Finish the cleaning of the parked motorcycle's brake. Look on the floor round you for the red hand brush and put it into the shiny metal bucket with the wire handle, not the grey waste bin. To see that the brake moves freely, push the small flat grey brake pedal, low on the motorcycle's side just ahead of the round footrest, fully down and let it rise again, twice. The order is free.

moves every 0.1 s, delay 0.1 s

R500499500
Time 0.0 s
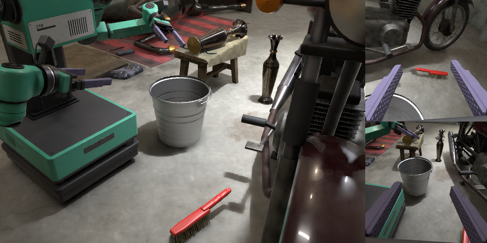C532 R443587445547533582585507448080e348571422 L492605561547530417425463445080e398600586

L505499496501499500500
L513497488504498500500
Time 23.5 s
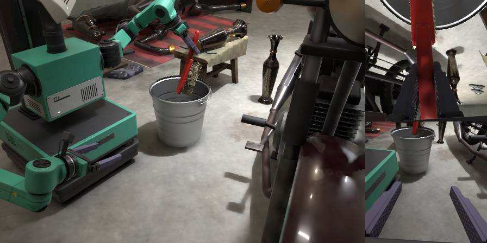C532 R444648445547533582585507448080e348632422 L514625586555582514460511591022e435613618

L493544501500499516500e503498500
L494545500499499514500e503500500
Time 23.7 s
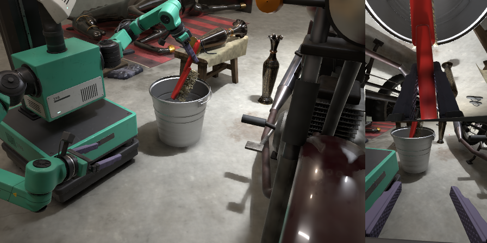C532 R444648445547533582585507448080e348632422 L513635586544588516459505591022e436612618

L496547500499500508500e496502501
L498549500e492502501
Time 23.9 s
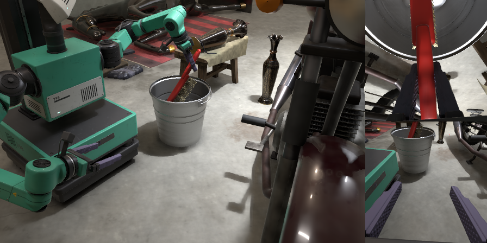C532 R444648445547533582585507448080e348632422 L512645586535593516457501590022e436612618

L499549500e492502501
L499549500e496503501
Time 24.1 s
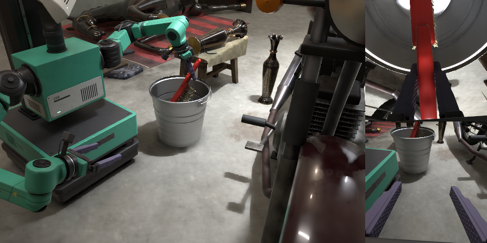C532 R444648445547533582585507448080e348632422 L512656586533593515457500591022e434612618

L499544500e500504501
L499536499499500501500
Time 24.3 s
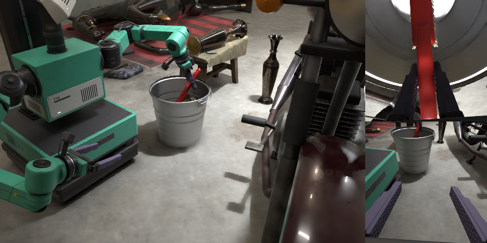C532 R444648445547533582585507448080e348632422 L512668586533593516457500591022e433613618

L499527500
L499519500
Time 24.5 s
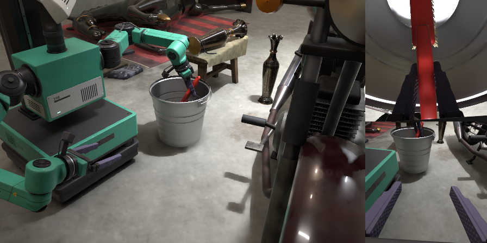C532 R444648445547533582585507448080e348632422 L512676586533593515457500590022e433613618

L499513500
L499510500500500500540
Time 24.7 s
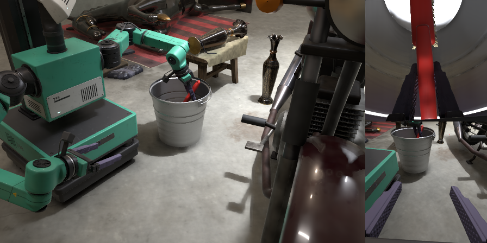C532 R444648445547533582585507448080e348632422 L512681586532593515457500590022e434613618

L500505500
hold
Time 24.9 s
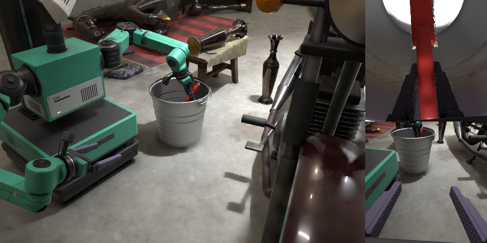C532 R444648445547533582585507448080e348632422 L511683586533593515457500590024e434613618

hold
hold
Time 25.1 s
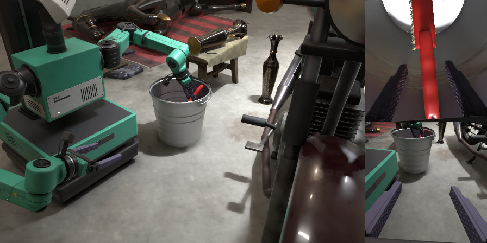C532 R444648445547533582585507448080e348632422 L512684586533593515457500590062e435613618

hold
L497491499
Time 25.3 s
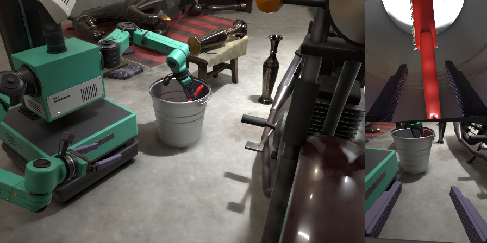C532 R444648445547533582585507448080e348632422 L512684586532593515457500590062e435613618

L495481498e494501501
L494471497e494501501
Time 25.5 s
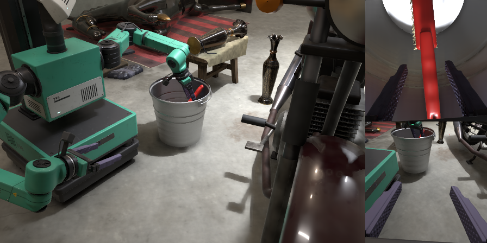C532 R444648445547533582585507448080e348632422 L511683586532593515457500590062e434613618

L494465497e495499500
L494461498e496499500
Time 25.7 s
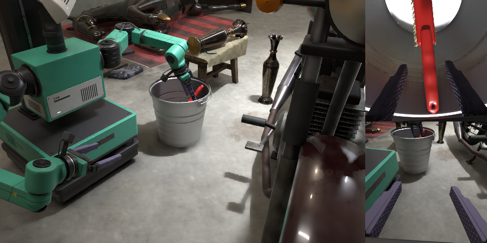C532 R444648445547533582585507448080e348632422 L510677585533593515457500590062e433613618

Re500500500 L495458498500500501518e499499500
L497455498e503497499
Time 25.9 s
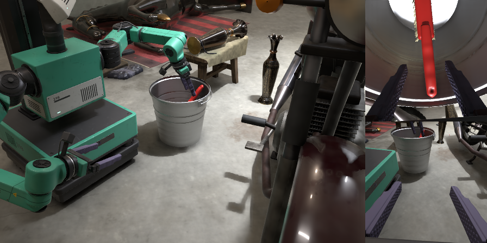C532 R444648445547533582585507448080e348632422 L509668585533593515457500590062e431613619

L499454499e507498499
L500456500500500500500e512497498
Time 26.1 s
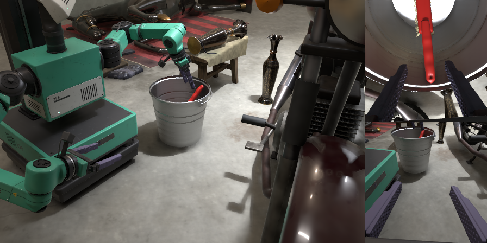C532 R444648445547533582585507448080e348632422 L508659585532594515458500591074e432612618

L500460500
L500468500
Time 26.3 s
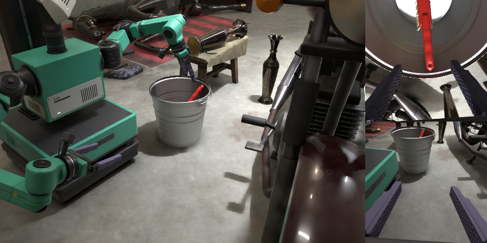C532 R444648445547533582585507448080e348633422 L508649584532594515458500591080e434612618

L500478500e504489499
L500489500e501489499
